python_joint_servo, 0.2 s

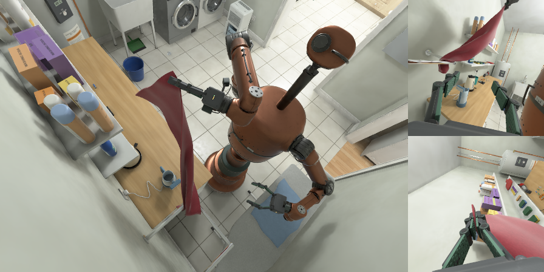R joints 161 45 -119 79 -118 113 -39, 511 -269 1889, 44 -90 4, -40 -24 -89, 3. L joints -19 50 14 125 -44 49 106, 383 243 1375, 47 -88 4, -88 -47 0, 90. Torso joints 643. Camera 778 101 2450, -35 -24 -91, -75 65 11
right.servo_j([2.806, 0.785, -2.075, 1.383, -2.055, 1.974, -0.677])
right.gripper.move(0.003)
left.servo_j([-0.340, 0.876, 0.236, 2.184, -0.776, 0.856, 1.847])
left.gripper.move(0.090)
torso.move(0.643)

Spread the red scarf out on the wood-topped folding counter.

right.servo_j([2.818, 0.757, -2.153, 1.247, -2.129, 1.955, -0.866])
right.gripper.move(0.000)
left.servo_j([-0.340, 0.877, 0.237, 2.184, -0.776, 0.856, 1.848])
